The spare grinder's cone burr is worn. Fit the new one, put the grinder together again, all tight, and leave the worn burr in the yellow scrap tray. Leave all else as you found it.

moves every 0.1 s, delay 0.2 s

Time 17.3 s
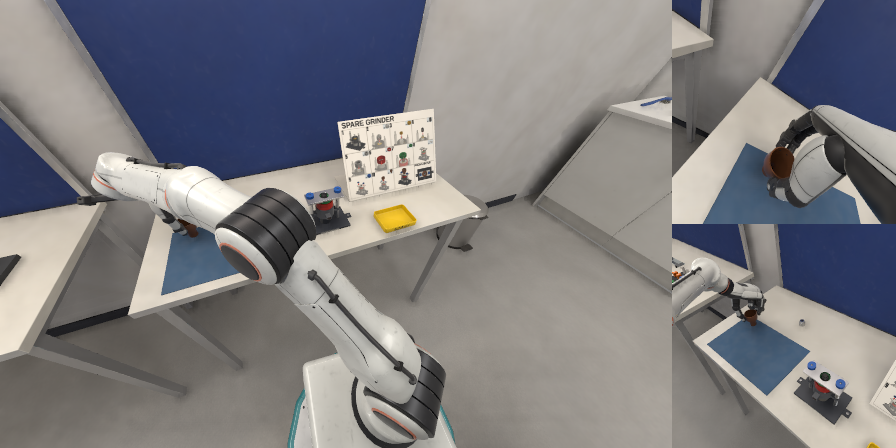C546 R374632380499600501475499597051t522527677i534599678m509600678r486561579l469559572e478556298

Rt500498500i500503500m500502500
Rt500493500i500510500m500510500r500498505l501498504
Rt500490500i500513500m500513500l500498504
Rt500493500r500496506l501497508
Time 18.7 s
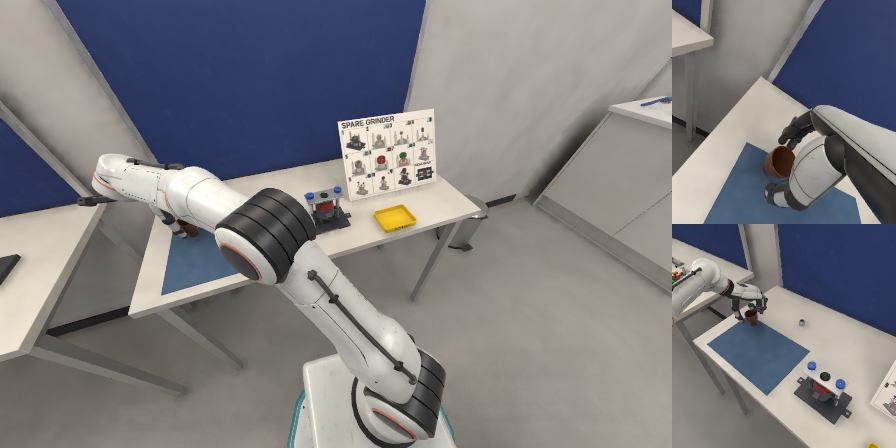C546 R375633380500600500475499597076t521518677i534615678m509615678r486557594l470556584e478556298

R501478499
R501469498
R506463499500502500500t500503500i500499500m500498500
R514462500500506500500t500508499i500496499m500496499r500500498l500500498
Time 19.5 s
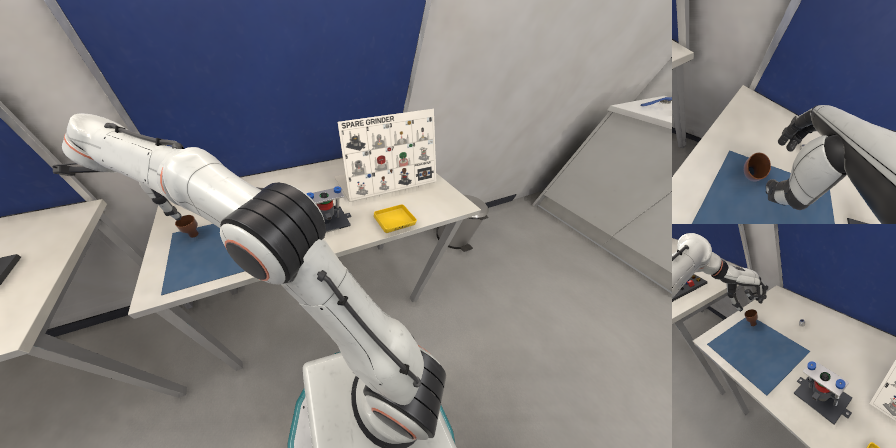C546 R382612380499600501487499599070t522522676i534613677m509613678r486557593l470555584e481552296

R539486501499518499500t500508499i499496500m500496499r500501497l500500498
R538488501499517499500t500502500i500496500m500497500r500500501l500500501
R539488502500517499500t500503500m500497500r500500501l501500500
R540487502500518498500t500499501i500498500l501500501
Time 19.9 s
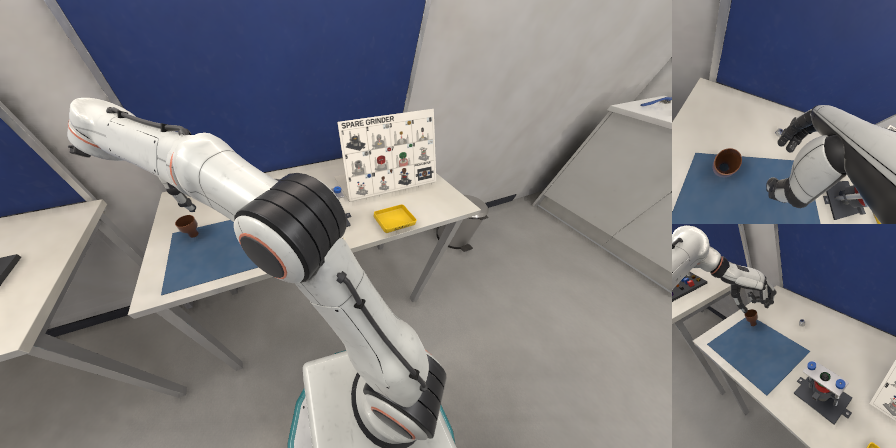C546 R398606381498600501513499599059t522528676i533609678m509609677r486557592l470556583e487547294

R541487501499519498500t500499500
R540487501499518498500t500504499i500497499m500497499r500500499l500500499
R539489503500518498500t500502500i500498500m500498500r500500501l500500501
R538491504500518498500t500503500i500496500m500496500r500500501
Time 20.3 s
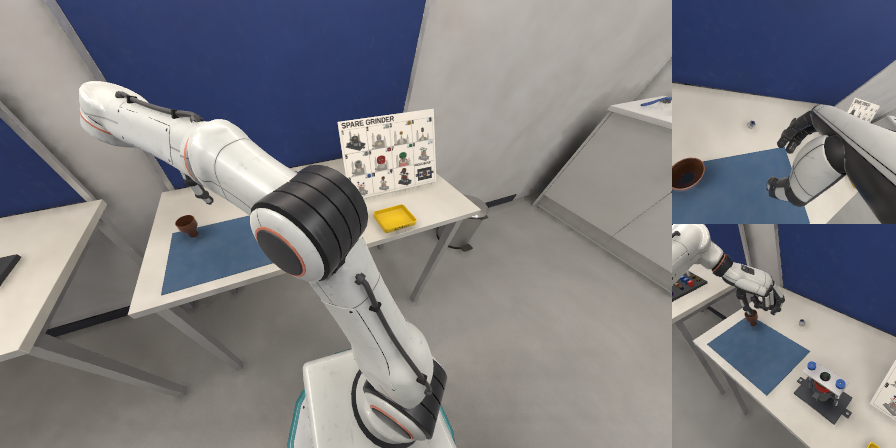C546 R412601382498600501536500593058t522528677i533607678m509607678r486557594l470556584e493544292

R538496505499518499500t500502501i500496501m500496501l500500501
R538499505499517499500t500501500i500499500m499500500r500500499
R538500505499517498500t500506499i500497499m500498499r500500498l500500498
R537501506499518498500t500502500i500498500m500499500r500500499l500500499
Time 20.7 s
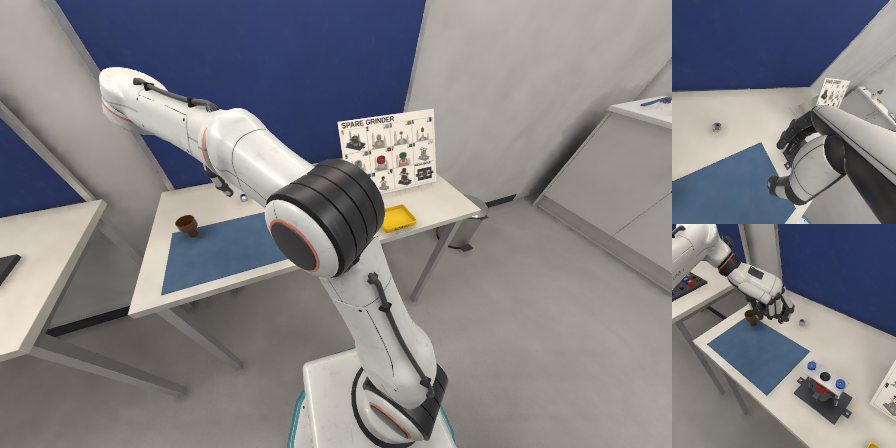C546 R431597385499600501562500578049t522531677i533602678m509602678r486557594l470556585e497542292

R536501507500518499500t500506499i500496500m500496500r500500498l500500498
R537501508500519499500t499499501i500500501m500499501r500500501l500500501
R538500507499518499500t499500500i500499500
R537501506499518498500t500506499i500496499m500497499r500500499l501500500
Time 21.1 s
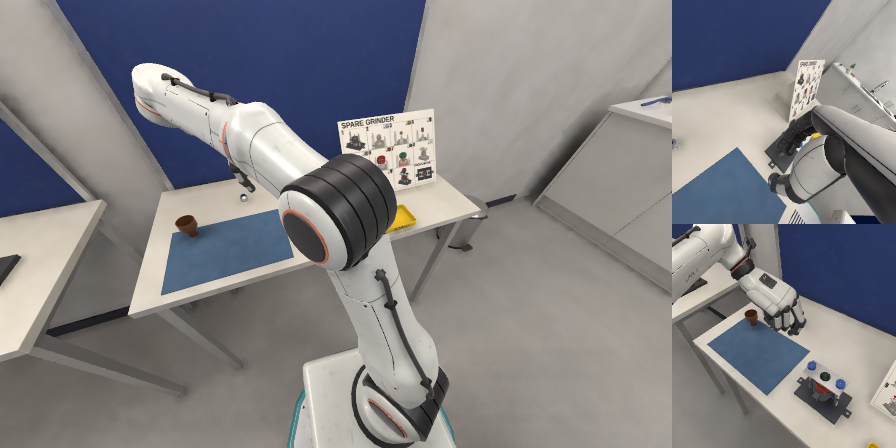C546 R446598387499600501581500559042t522536676i533599678m509600678r486557592l469556583e500541294

R537500506499518498500t500501500i500498500m500499500r500500501l501500500
R536500505500518499500t500505499i500497499m500497499r500500499l501500499
R538500505500518499500t500498501i500500501m500499501r500500501l500500501
R538501506499518499500t500502500i500499500m500499500
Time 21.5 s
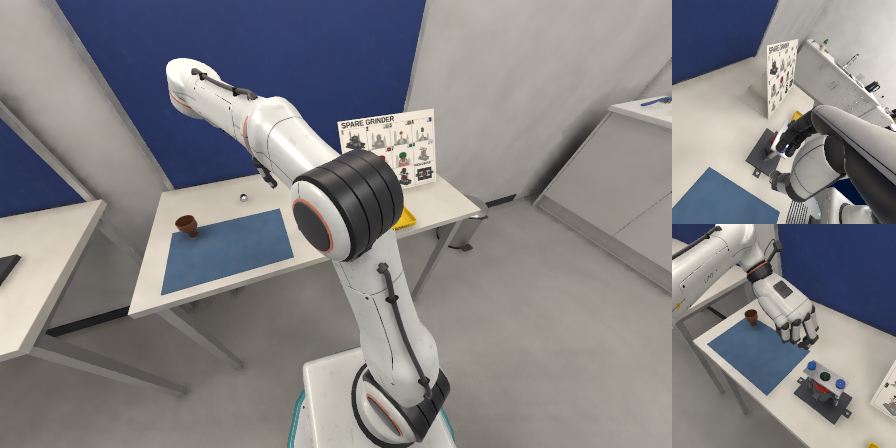C546 R459598390500600501592500539037t522539676i533597678m509598677r486557593l470556584e502541297

R533507506499516499500t501506499i500497499m500497499r500501497l500501497
R524515506499512499500t500499500i500499500m500499500r500500501l501500500
R515519503500507499500i500501501r500500501l500500501
R508517501t499495501i500502501
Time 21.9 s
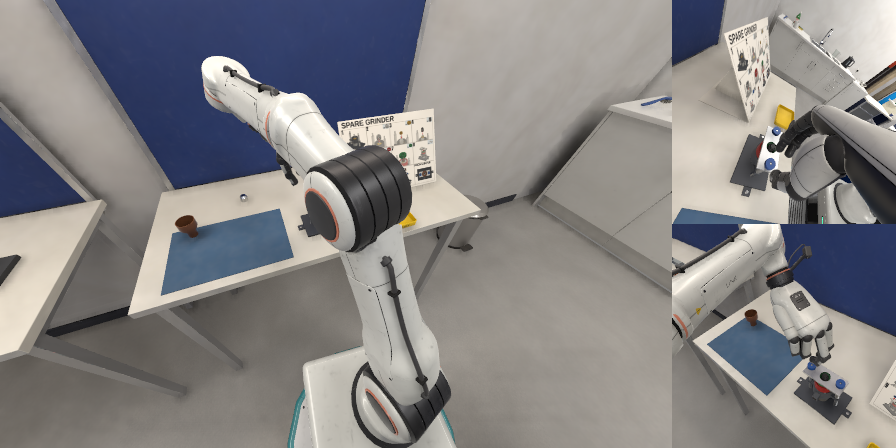C546 R475599393500600501599500512032t522542676i533594677m509596677r486557592l470556583e505542300

R503510499
R501504499
hold
hold
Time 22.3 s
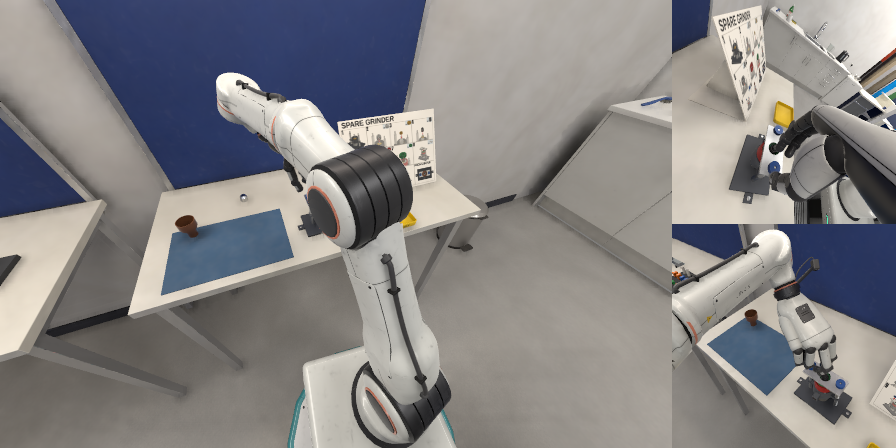C546 R478606394500600501600500508038t521537677i533596678m509597678r486557594l470556585e506542301

R500503498i500499500m500499500
R500508498t500501500m500498500
R500510498
R500510498t500502500i500499500
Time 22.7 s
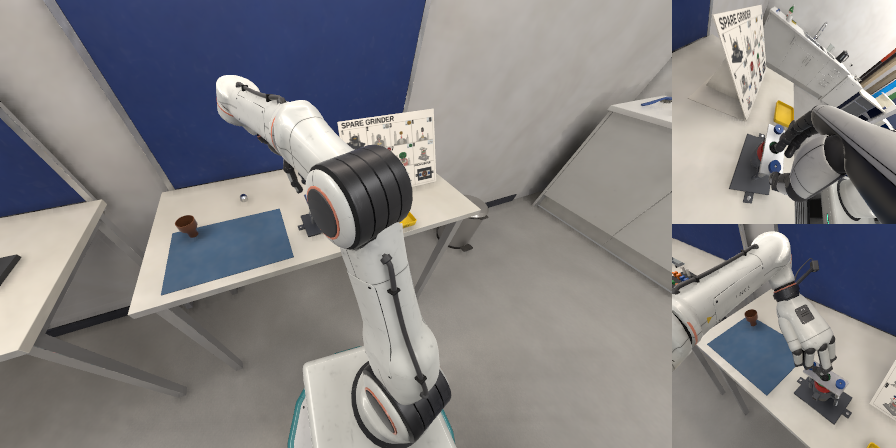C546 R478607393501600501600499508038t521537677i533596678m509596678r486557594l469556585e506542301

R500509498500500500500t500501500m500499500
R501508499
R501505499
hold
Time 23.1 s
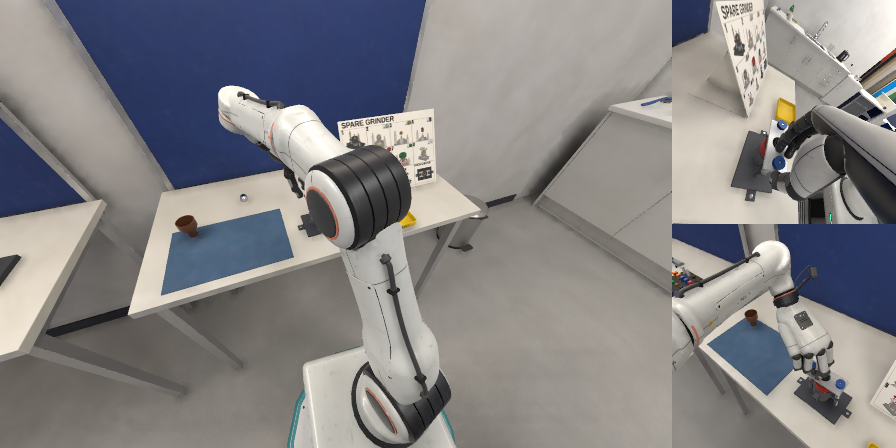C546 R477612393501600501600499508034t521539677i533595678m509594678r486557594l469556585e505542301

hold
Rt500505500i500494500m500495500
hold
Rt500505500i500494500m500495500
Rt500504500i500494500m500495500
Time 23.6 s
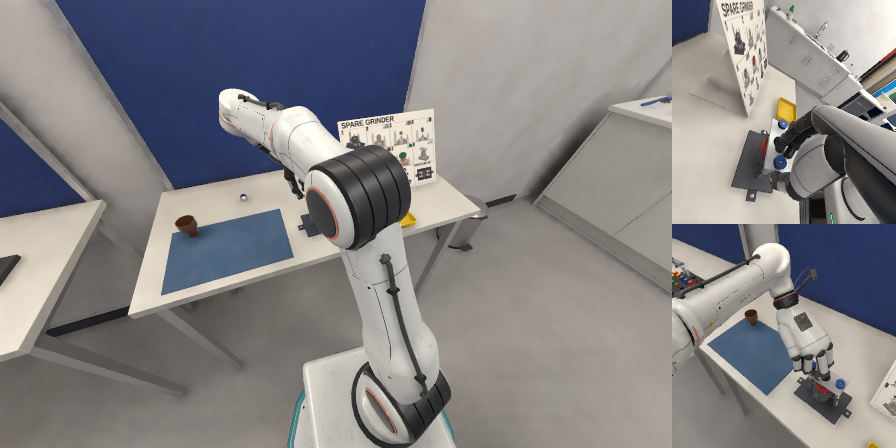C546 R477613393501600501600499508032t521540677i534594678m509593678r486557594l469556585e505542301

Rt500504500i500494500m500495500
Rt500504500i500493499m500495500
Rt500499500i500493499m500500499
Rt501510497i499494498m500496498r500500499l501500499
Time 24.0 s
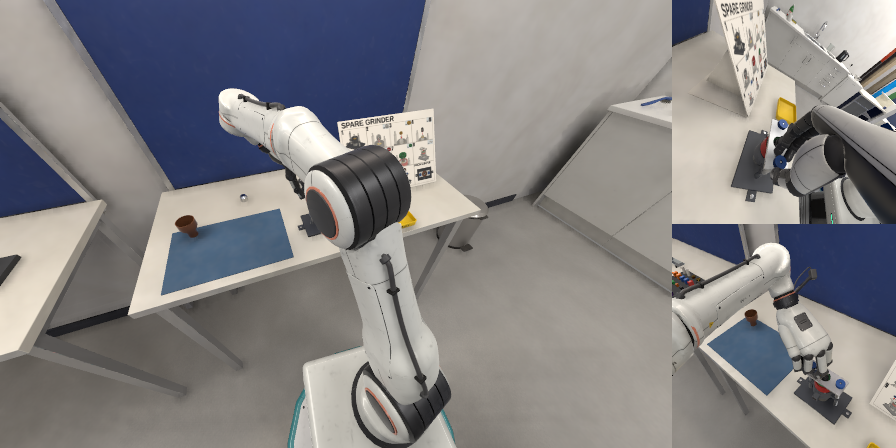C546 R477612393501600501600499508020t522545677i534587679m509587678r486557594l469556585e505542301

Rt502520494i498491497m500491496r500500496l501500496
Rt503528490i497487495m499487495
Rr500500496l501501496
Rt502527491i497486495m499487495r500500496l501501496
Rr500500496
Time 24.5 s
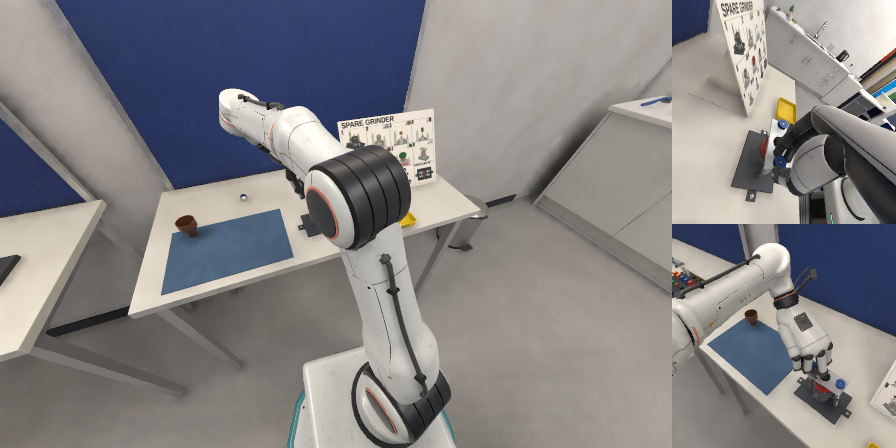C546 R477613393501600501600499508015t522547676i534584678m509584677r486557590l470556581e505542301

Rr500501496l500501497
Rr500501496l500501497
R501500499500497500500
R501501499500492500500r499501496l500501497
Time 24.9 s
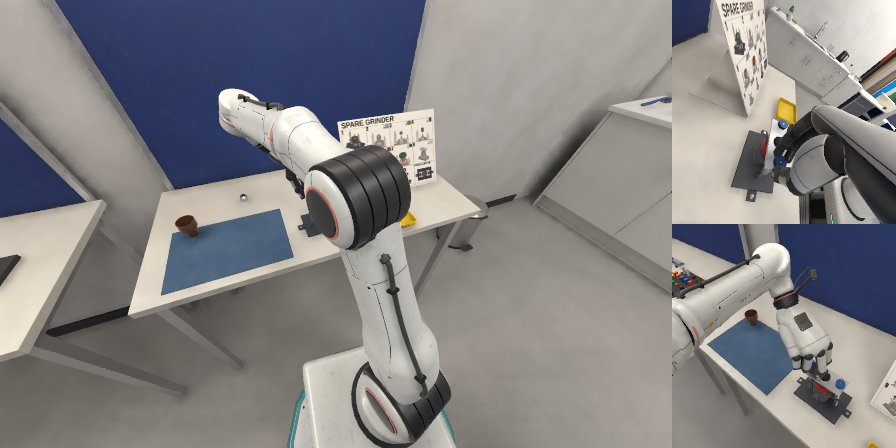C546 R477613393501600501600499508015t521548676i534584678m508584678r486557586l470557578e505542301

R501501500500486501500
R501501500499479501500
R501500500500475500500r500502499l500501499
R501500499500474500500
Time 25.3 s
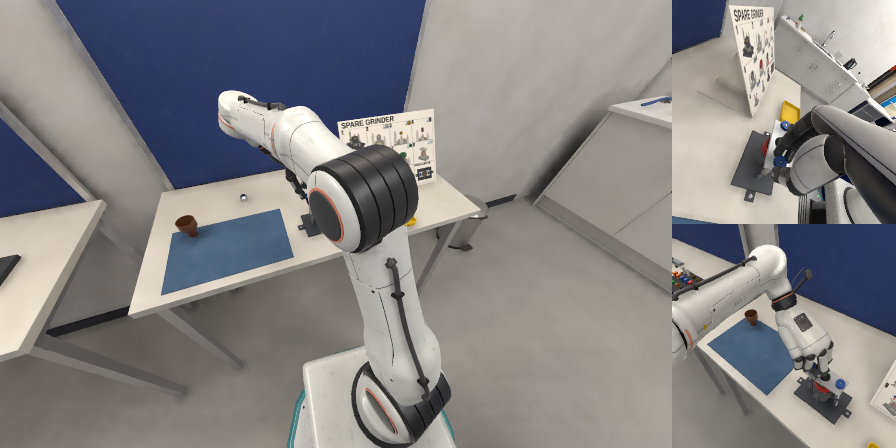C546 R477613393501600501599498516015t522548676i533584678m508584678r486558582l470558574e507540298

R501500499500474501500
R501500500501475501500r499502499
R501500499501474501500
R501500499501475501500
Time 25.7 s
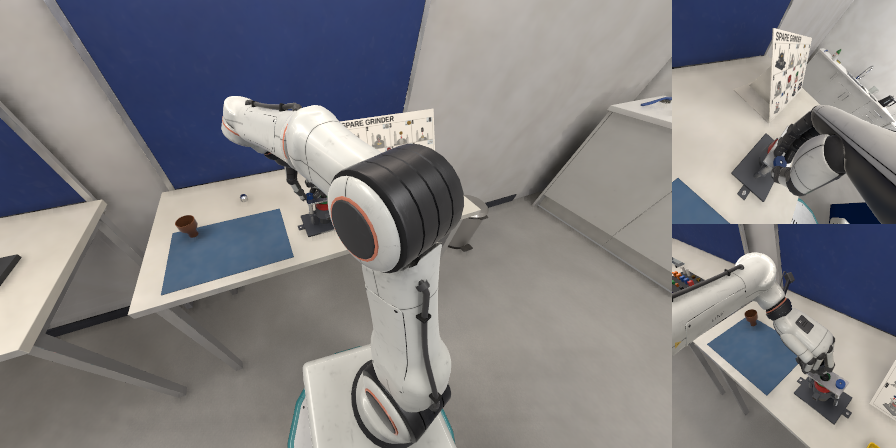C546 R477613393501600500584499554015t522547676i533584678m508584678r486560580l469560573e514536289

R501500500501475501500
R501500500500475501500
R500500499500474501500
R500500500501474501500
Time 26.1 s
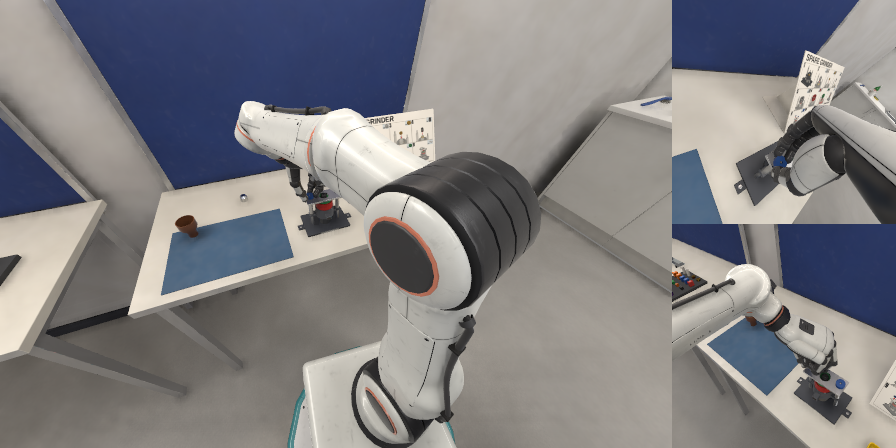C546 R477613393501600500561499579015t522547676i533584678m508584678r485561580l469560573e521533279

R501500500501475501500
R501500500501475501500
R501500500500475501500
R501500500500475501500
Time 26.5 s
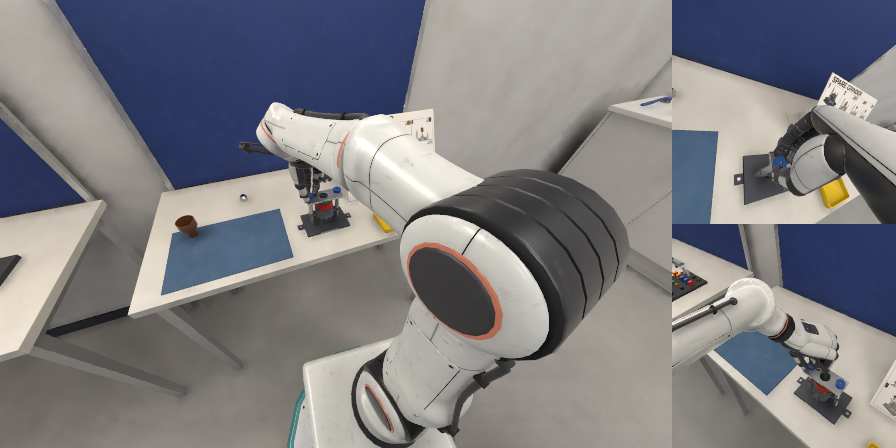C546 R477613393501600500521500598015t522547677i533583678m508583678r485561580l469560573e527532272

R501500500501478501500
R501500501501483501500
R500500501500490501500
hold
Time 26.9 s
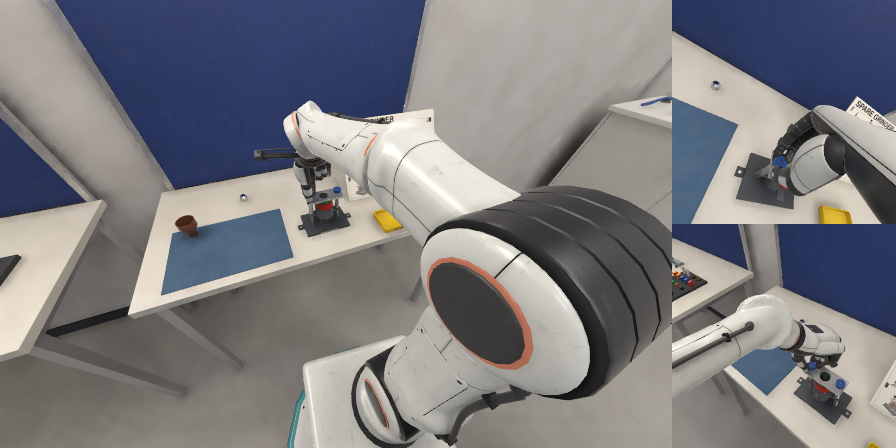C546 R477612393500600500484500599015t522547677i533583678m508583678r485561580l469560573e530532268

R500500501500499501500
hold
hold
hold
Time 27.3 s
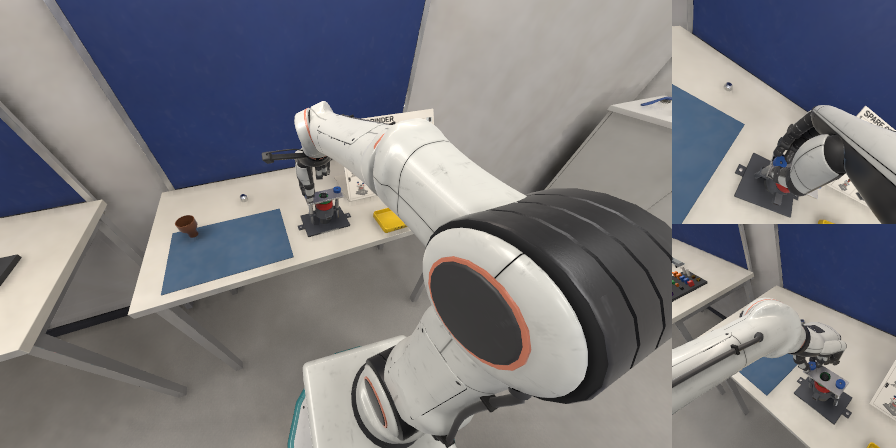C546 R477612393500600500475500597015t522547677i533583678m508583677r485561580l469560572e530532268

R500500500500495500500
R500500500500489500500
R500500500500483500500
R500500500500478500500t501528490m500490495
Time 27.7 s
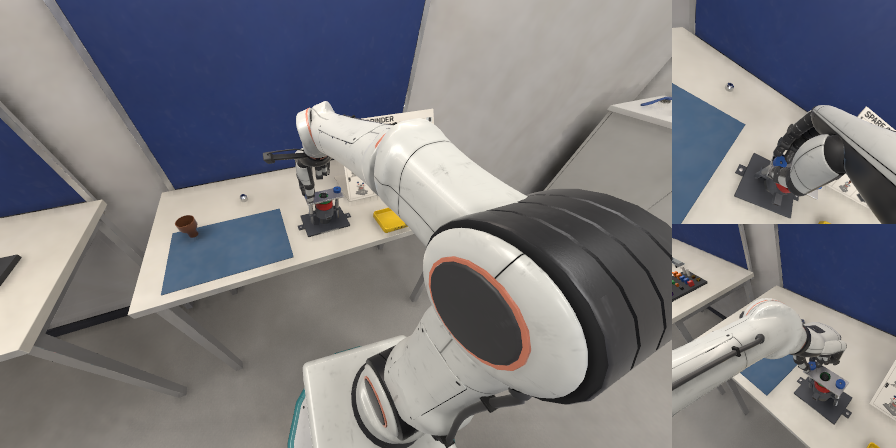C546 R477612393499600500474499597015t522547677i533583678m508583677r485561580l469560573e530532268

R500500500500476500500
R500500500499474501500
R500500500499474501500
R500500501499474501500
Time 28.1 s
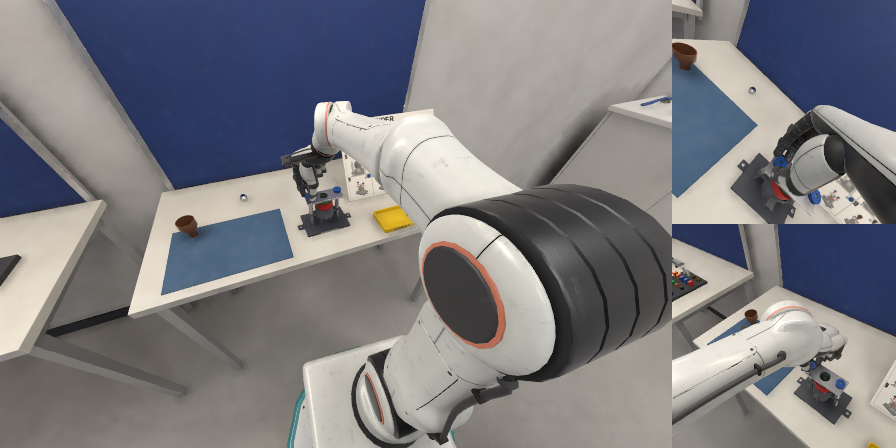C546 R477612392501600501444500583015t522547677i533583678m508583677r485561580l469560573e529532270

R500500500499475501500
R500500500499475501500
R500500500499475501500
R499500501499474501500
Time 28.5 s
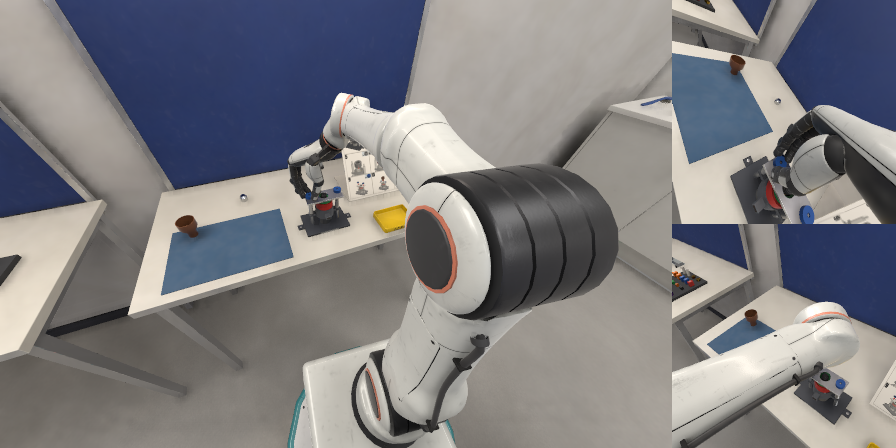C546 R477612392500600501417500555015t522547677i533583678m508583677r485561580l469560573e527533278

R500500501498474500500
R500500500498474500500
R500500500499475500500
R500500500499475500500
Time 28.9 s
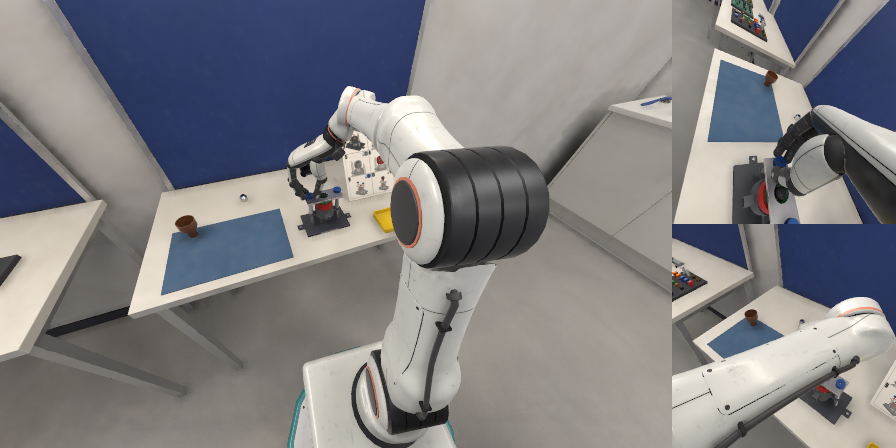C546 R477612392500600501402500520015t522547677i533583678m509583677r485561580l469560572e526535289

R500500500498474500500
R500500500498475500500
R499500500498479499500
R499500500498484499500
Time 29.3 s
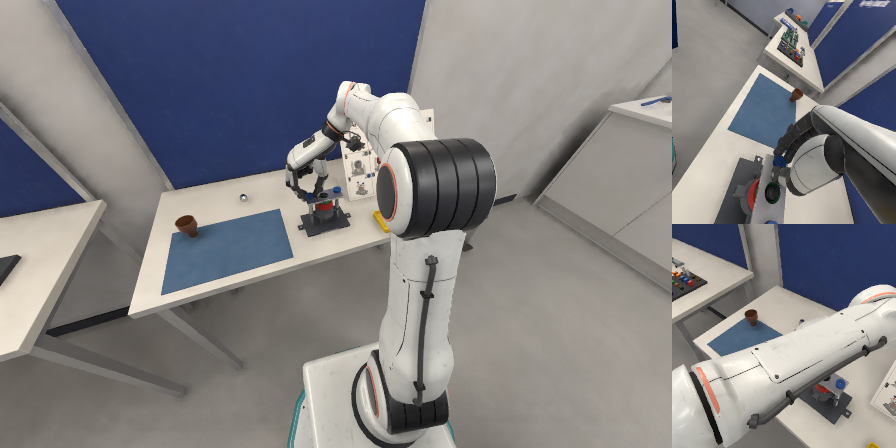C546 R478612392499600501402499481015t522547677i533583678m509583677r485561580l469560572e525539301

R499500500499492499500
hold
hold
R499500500499500500500t500516495i499493498m500495498
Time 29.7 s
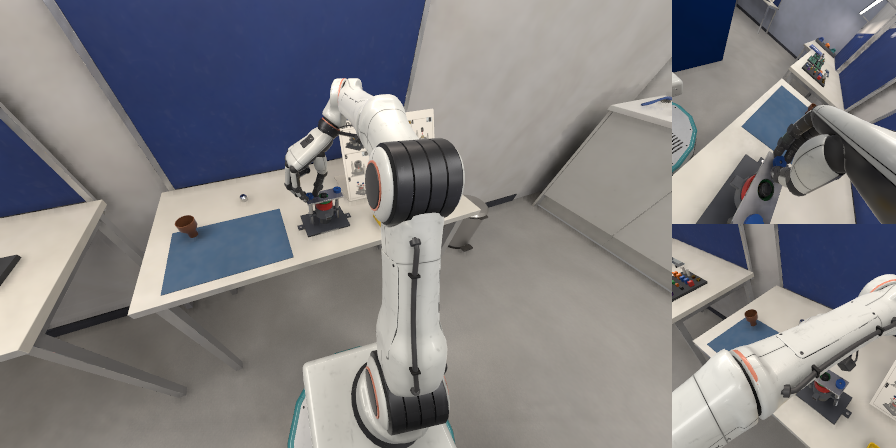C546 R478612392499600500409499459015t522547677i534584678m509583677r485561580l469560573e523542309

Rt500501500i500499500m500499500
Rt500499500i500501500m500501500
R500500499t499499500i499502500m500502500
Rt499499500i499502500m500502500
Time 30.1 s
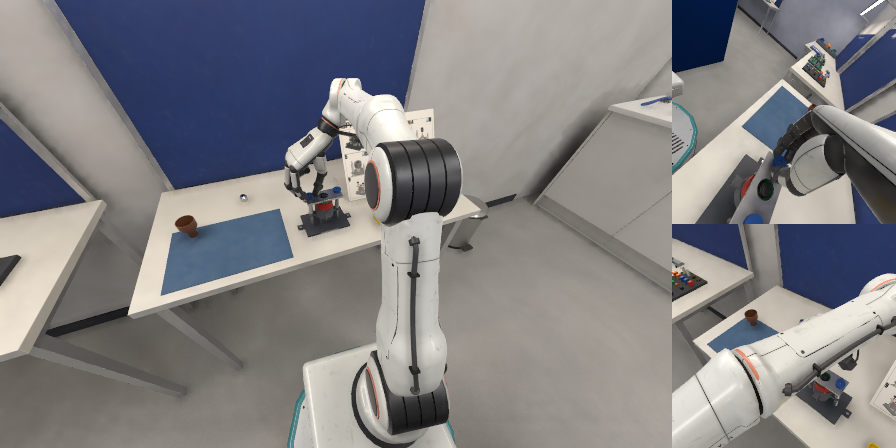C546 R478612393499600500409499458016t523546677i534584678m509583677r485561580l469560573e523543309

Rt499498500i500502500m500503500
Rt499494499i500508499m500507500r500499502l500499502
Rt498493499i500507499m500507500r500499505l501497507
Rt498494500i500505500r500498505l500498505
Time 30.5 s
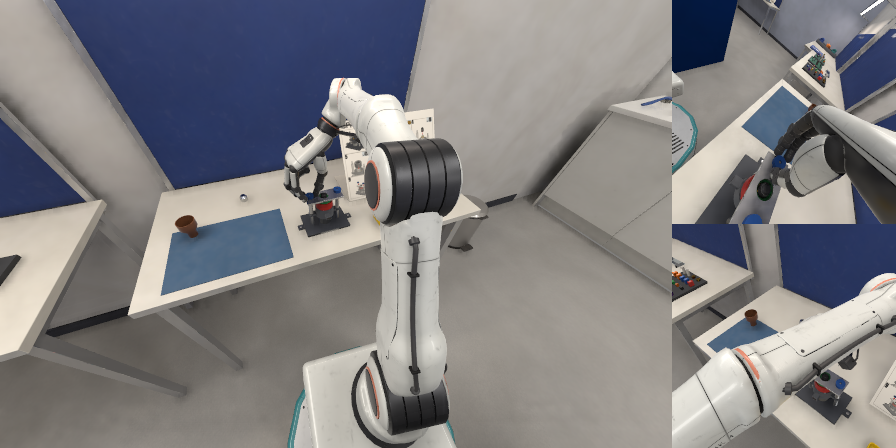C546 R478612393499600500409499459020t523544677i533586679m509585677r485561580l469560573e523543309

Rt498496500r500498509l501498507
Rt499499500l500500504
Rt500502500r500501505
Rt501503500r500500503l501500502
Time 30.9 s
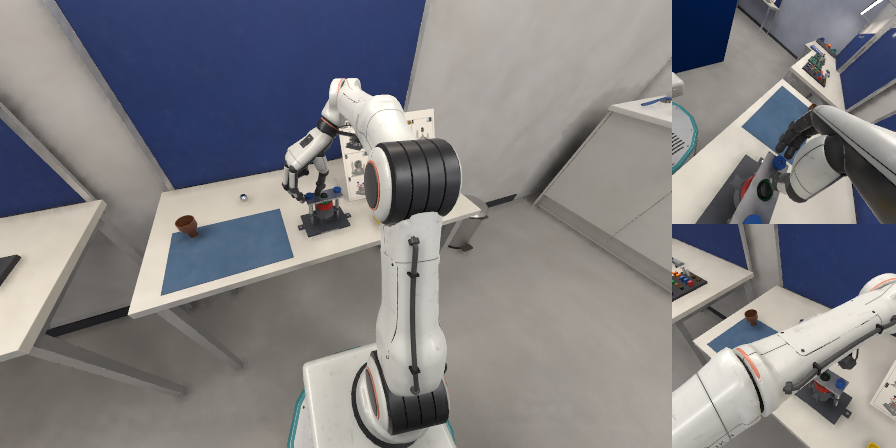C546 R478613392500600500409499459035t521537676i533594678m509593677r486559587l469557579e523543309

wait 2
Rr500499501l500499501
Rl500499501
R500500498
hold
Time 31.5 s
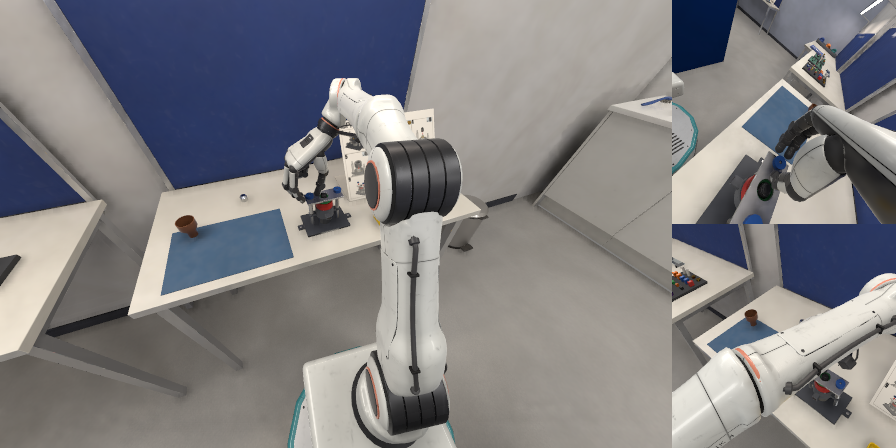C546 R478613392500600499409499459032t521539676i533594678m509593677r486558593l470556583e523543309

Rt500501501
hold
hold
R500500499500510500500
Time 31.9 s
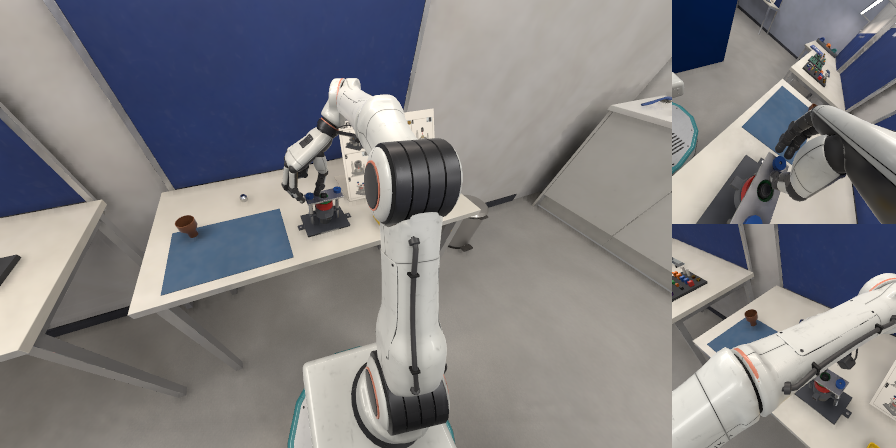C546 R477612392500600500409500459032t521539677i533594678m509593677r486557594l469555584e523543309

R500501499500521500500
R501501498500533501500
R501501498500541501500t502501500
R501501498501543501500
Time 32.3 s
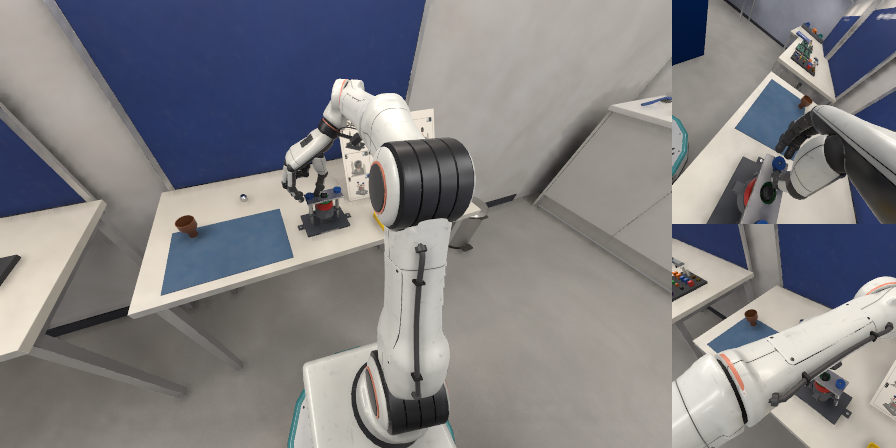C546 R477612392501600499404500472032t520540677i533594678m509593677r486557594l469555584e524540305

R500501498502542501500t503500500
R500501498502537501500t504499500
R501501498502533501500
R501501498502531501500
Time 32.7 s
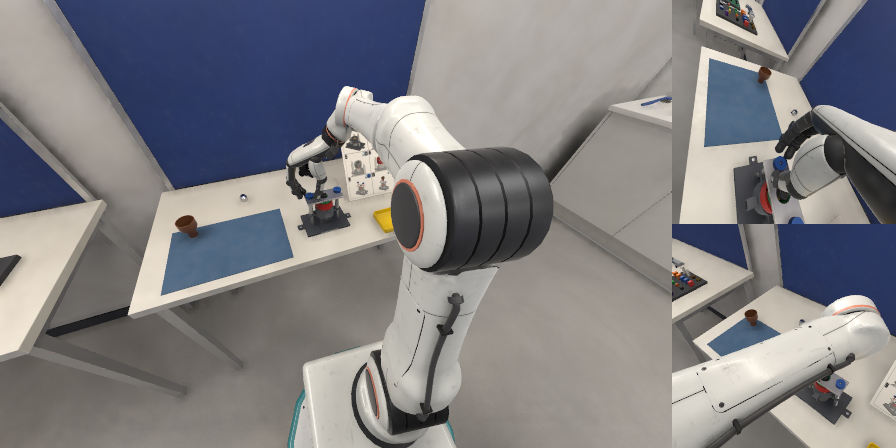C546 R477613392501600498406501533031t520541677i533594678m509593677r486557594l469555584e526534287

R500501498502528500500t502499500m500501501
R500501499502526500500
R500500499502525500500t502498500
R501500499501525500500t501499500
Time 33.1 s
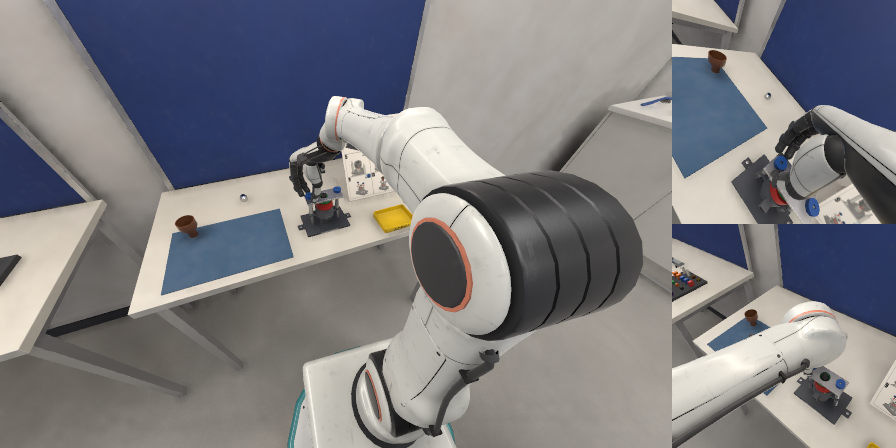C546 R477613392500600499435501576031t522540677i533594678m509593677r486557594l469555584e528532274

R501501499501524499500t499500500i500499500
R501501500501524499500
R503501501500525499500t498501500
R504501501500525499500t499500500
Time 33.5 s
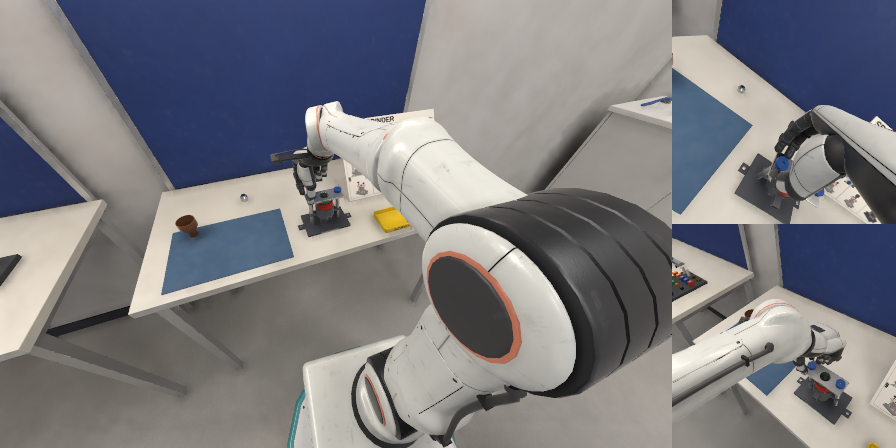C546 R477613392499600500462500592033t523539677i535594678m509594678r486557594l469555584e530532268

R505501502500528498500i497500500m501500500
R504501501500531499500
R503501501500534498500i499501500
R505501501500540498500
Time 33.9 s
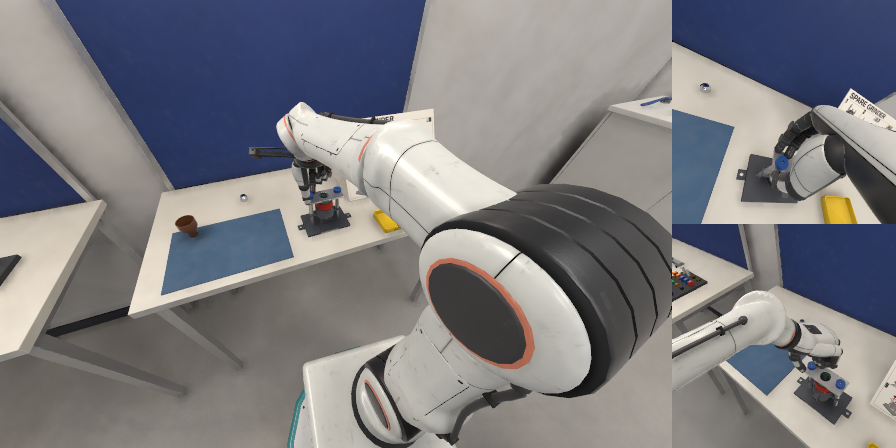C546 R476613392498600500505500600031t522540677i534592678m509593678r486557594l469555584e529532268

R501500501500544499500
R500500500499546499500m499500501
R500500500499547499500
R500500500498547499500m499500500
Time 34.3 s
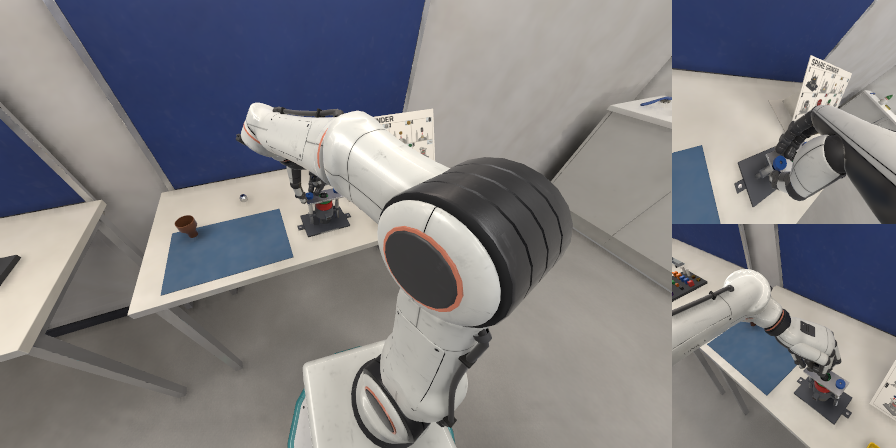C546 R477613393499600502561499580032t522540677i533593678m510594678r486557594l470555584e523533277

R500501500498544499500
R500501500498535499500
R500501499498525499500
R501500499499513500500
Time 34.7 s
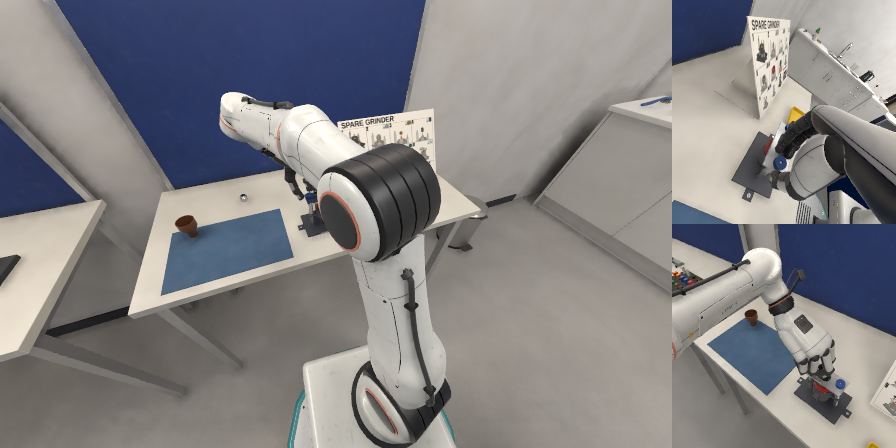C546 R477612393500600502595500530032t522540677i533593678m509593678r486557594l470555584e510538294

R501500499499504500500
hold
hold
Rt500503500i500496500m500497500
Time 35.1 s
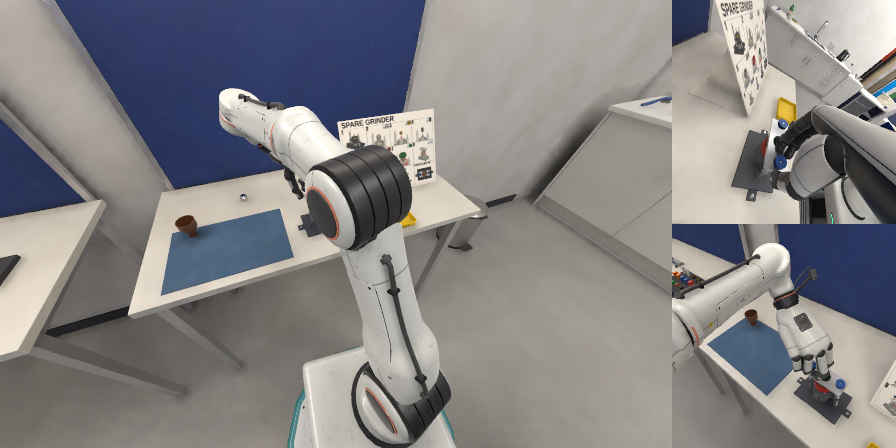C546 R477613393501600501600499508032t522540677i534593678m508593678r486557594l470555584e505542301

Rt500505500i500495500m500495500
Ri500494500m500495500
Rt500504500i500494500m501495500
Rt500504500i500494500m501495500
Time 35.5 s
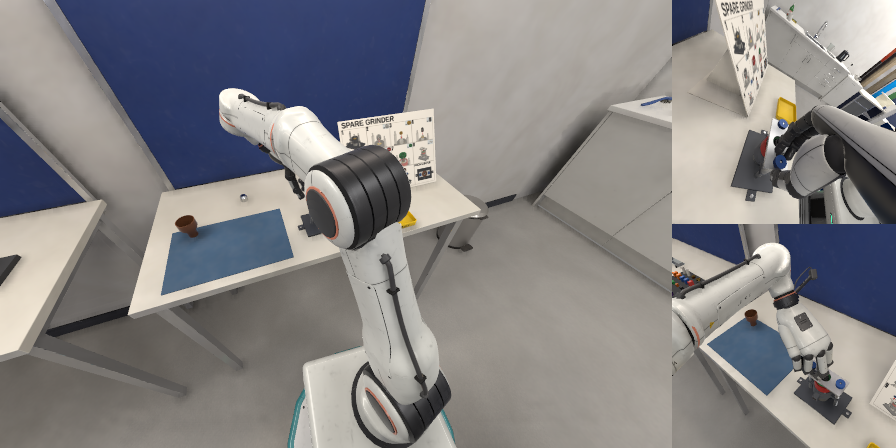C546 R477613393501600501600499508025t522543677i534590678m508590678r486557594l470555584e505542301

Rt499504500i500494500m500495500
R500501500500499500500t500501499i500498499m500499499
R500501500500493500500t501512496i499494497m499495497r500500498l501500498
R500501499500485500500t502522493i498490496m499491495r500500496l501501496
